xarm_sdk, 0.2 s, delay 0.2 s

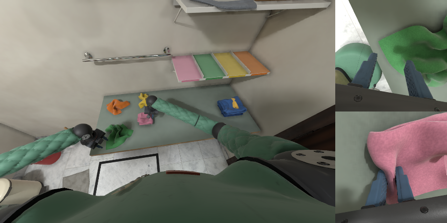R 670 56 783, 2 16 -99, 10 98 16, 16. L 460 387 848, 5 -6 -100, 85 -53 7, 46. Base. Head -9 54. Camera 132 -6 1602, 57 -9 -82, -15 -99 0
right.set_servo_cartesian([669.8, 56.0, 782.5, 170.9, 0.3, 174.3])
right.set_gripper_position(124)
left.set_servo_cartesian([460.3, 387.1, 847.8, 175.8, 1.1, 58.1])
left.set_gripper_position(358)
base.move(0.0, 0.0, 0.0)
head.move(-8.6, 54.4)

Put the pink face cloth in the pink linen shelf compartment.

right.set_servo_cartesian([668.4, 56.7, 788.5, 171.2, 0.2, 173.9])
right.set_gripper_position(70)
left.set_servo_cartesian([460.1, 386.8, 848.0, 175.8, 1.1, 58.1])
base.move(0.0, 0.1, 0.0)
head.move(-8.7, 54.3)
